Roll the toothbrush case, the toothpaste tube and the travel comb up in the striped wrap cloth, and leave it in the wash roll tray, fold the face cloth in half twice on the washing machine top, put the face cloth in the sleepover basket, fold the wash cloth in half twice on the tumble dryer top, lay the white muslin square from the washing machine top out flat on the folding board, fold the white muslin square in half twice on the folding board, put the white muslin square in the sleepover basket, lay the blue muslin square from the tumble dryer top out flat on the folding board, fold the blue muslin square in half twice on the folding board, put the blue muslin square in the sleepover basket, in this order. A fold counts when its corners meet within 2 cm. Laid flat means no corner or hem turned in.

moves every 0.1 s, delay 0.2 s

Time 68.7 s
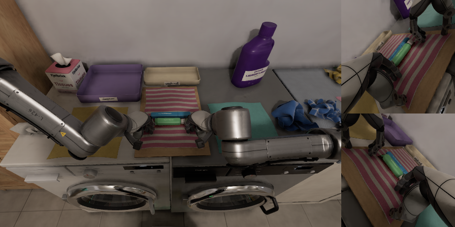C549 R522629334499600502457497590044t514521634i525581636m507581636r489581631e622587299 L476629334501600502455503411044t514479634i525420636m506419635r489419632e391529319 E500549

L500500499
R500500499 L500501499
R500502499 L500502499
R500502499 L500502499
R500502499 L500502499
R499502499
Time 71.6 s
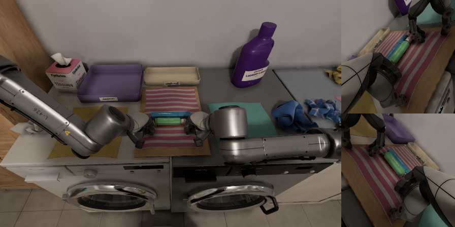C548 R522631335500600500457500590045t514520635i525581636m507581635r489581631e621587299 L476631334500600499456499410044t514479635i525419636m506419635r489419632e393530320 E500549

Rm499502500
L499501499i500499500m501500500
Rt500501500i499498499m500499500r500498500 Lt500499500i500501500m501501500r500502500
Rt500503500m500499500r500496500 Lt500497500i500502500m500501500r500504500
Rt501511499i499494499m500497500r500495500 Lt501490499i500506499m500503500r500505500
Rt501518497i500490499m500495500 L500502499t501484497i499510498m500505499r500504500
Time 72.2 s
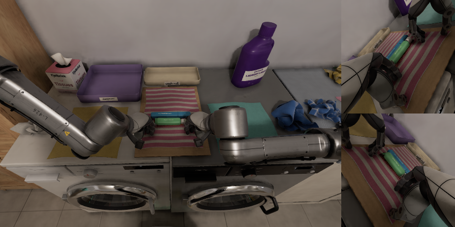C548 R522631335500600500457500590045t514520634i525580635m506582635r489581631e621587299 L476631334500600500456500410044t514479634i525419635m507419635r489419632e392530320 E500549

Rt502523494i499487498m500493499r500497500 Lt501481496i499512498m500506499r500504500
Rt501520494i499488497m500491498r500496500 Lt501484496i499511498m499507499r500504500
R501502498t500511497i500492498m500492499r500494500 Lt500489497i499508498m499507499r500504500
Rt498502500i500496500r500494500 Lt499495499i500505499m500507499r500505500
